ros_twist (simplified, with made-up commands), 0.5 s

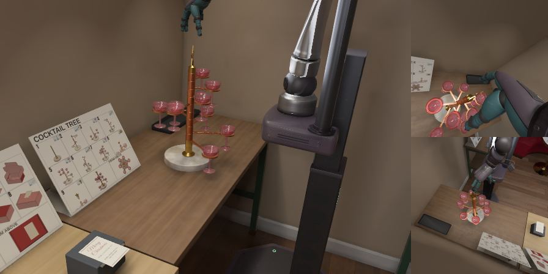R 481 69 588, 0 0 -100, 83 -56 0, 96, tips 15 -12 123, 24 105 124, 7 106 125, -10 40 66, -21 39 59. Base. Camera -151 1326 775, 37 -84 -41, -90 -42 6

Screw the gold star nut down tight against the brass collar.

twist: {linear: {x: -0.063, y: 0.160, z: 0.014}, angular: {x: 0.00, y: 0.00, z: -0.03}}
gripper: {position: 0.096}
thumb: {thumb_x: 0.000, thumb_y: 0.000, thumb_z: 0.000}
index: {index_x: 0.000, index_y: 0.000, index_z: 0.000}
middle: {middle_x: 0.000, middle_y: 0.000, middle_z: 0.000}
ring: {ring_x: 0.000, ring_y: 0.000, ring_z: 0.000}
little: {little_x: 0.000, little_y: 0.000, little_z: 0.000}
cmd_vel: {linear: {x: 0.000, y: 0.000}, angular: {z: 0.000}}
